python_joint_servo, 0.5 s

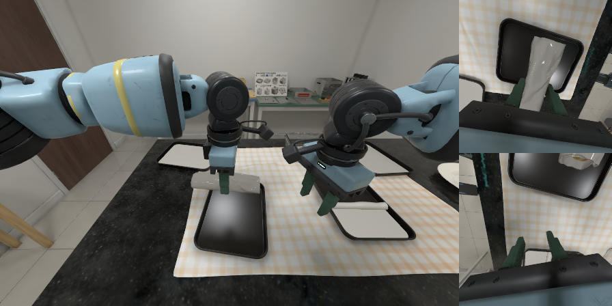R joints 153 44 -110 117 -67 84 -40, 431 -189 122, 0 -1 -100, 95 31 0, 44. L joints 140 13 -97 90 111 -88 -21, 483 9 126, 0 0 -100, -99 10 0, 40. Torso joints 385. Base. Head 0 35. Camera 210 0 405, 82 0 -57, 0 -100 0
right.servo_j([2.663, 0.761, -1.917, 2.044, -1.162, 1.466, -0.699])
right.gripper.move(0.044)
left.servo_j([2.447, 0.231, -1.697, 1.571, 1.941, -1.538, -0.361])
left.gripper.move(0.040)
torso.move(0.385)
base.move(0.000, 0.000, 0.000)
head.move(0.002, 0.612)

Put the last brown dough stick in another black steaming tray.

right.servo_j([2.663, 0.760, -1.917, 2.042, -1.162, 1.467, -0.699])
left.servo_j([2.446, 0.231, -1.697, 1.569, 1.942, -1.539, -0.363])
left.gripper.move(0.038)
base.move(0.001, -0.007, -0.002)
